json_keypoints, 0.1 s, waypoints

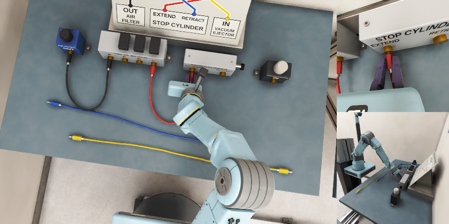R 666 12 44, 78 1 -63, 0 -100 -1, 14. Camera 389 55 1105, 14 2 -99, 14 -99 0
{"arm": {"points": [572.9, 11.6, 119.3, 666.0, 29.2, 43.7, 666.0, -4.9, 43.5]}}

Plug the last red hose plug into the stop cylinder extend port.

{"arm": {"points": [586.6, 12.3, 119.1, 679.9, 23.0, 43.7, 679.9, 2.7, 43.6]}}
